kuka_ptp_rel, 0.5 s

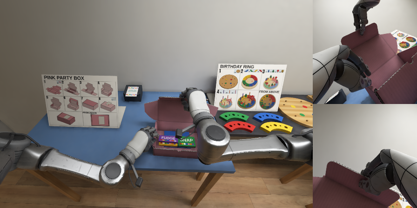R joints 49 53 -78 137 -34 -87 101, 575 -115 1069, 79 16 -59, 61 -5 79, 0, tips 18 44 133, 25 58 136, 7 58 136, -12 58 132. L joints 49 48 -100 124 -54 -64 111, 489 9 907, 61 -42 -67, -55 38 -74, 4, tips 17 -40 134, 25 -61 136, 7 -61 136, -11 -61 132. Torso joints 720. Base. Head 0 41. Camera 137 0 1426, 75 0 -66, 0 -100 0

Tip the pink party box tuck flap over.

L: PTP_REL {A1 -0.44, A2 -0.24, A3 0.03, A4 -0.75, A5 -0.56, A6 0.28, A7 0.40}
L: GRIP(4.7)
